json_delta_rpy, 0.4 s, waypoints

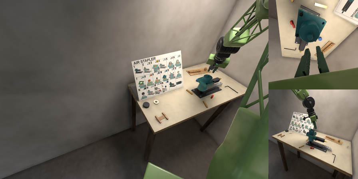R 867 -9 190, 34 -5 -94, 14 99 0, 20. Base. Head 23 45. Camera 15 227 692, 65 28 -71, 40 -92 0

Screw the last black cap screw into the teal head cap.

{"arm": {"position": {"x": 8.0, "y": 5.8, "z": -1.7}, "rotation": {"roll": -0.8, "pitch": -5.0, "yaw": -25.3}}}
